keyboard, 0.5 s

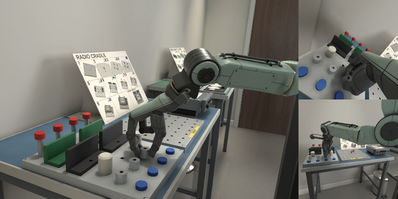R 3 290 598, 0 100 0, -91 0 41, 17, tips 20 38 149, 31 74 150, 8 75 150, -13 49 76. Base. Camera 1157, 1 24 97, 100 -5 0

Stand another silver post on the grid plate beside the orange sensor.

> d24 r31 w71 e2 l3 x15 thumb 1 4 -2 index 0 -2 -1 middle 0 -2 -1 ring 0 1 -5
